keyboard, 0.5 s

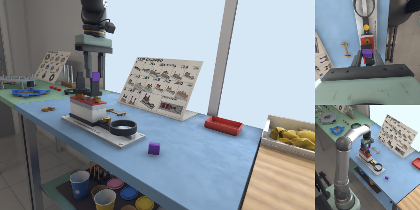R -210 59 589, 0 100 0, -59 0 -81, 34. Base. Camera 246, 2 25 97, 100 -8 0

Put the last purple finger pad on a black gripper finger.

> d2 r19 s3 e1 z14
